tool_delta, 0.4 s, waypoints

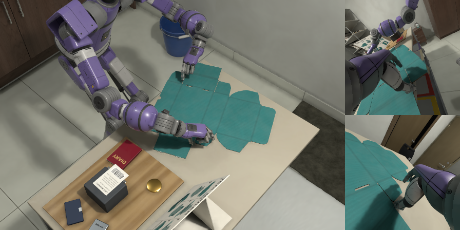R 86 1421 1004, 27 96 2, 96 -28 9, 45, tips 14 7 124, 15 91 126, 6 44 74, -10 40 66. L 31 1423 1390, -13 96 -24, 42 27 86, 47, tips 29 -5 124, 15 -91 125, 6 -43 74, -10 -40 66. Base. Camera 2246, -2 78 63, 100 3 0

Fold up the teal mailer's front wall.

R511478498500500500508t501492500i500500500m500500500r500500499 L449524492500499501505t485505499i500500500m500500500r500500500 B500500500
